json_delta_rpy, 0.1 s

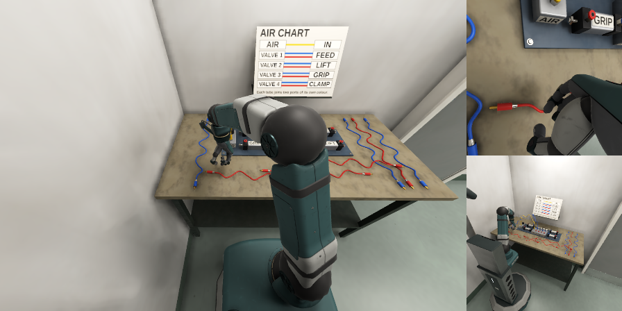R 441 235 922, -53 39 -75, 39 -67 -63, 12, tips 18 28 107, 18 66 108, 7 43 74. Base. Head 0 49. Camera 18 172 1473, 66 0 -75, -1 -100 0

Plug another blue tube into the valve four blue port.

{"arm": {"position": {"x": -4.8, "y": 15.4, "z": -2.0}, "rotation": {"roll": -4.1, "pitch": 1.7, "yaw": -5.0}, "grip": 0.13}}
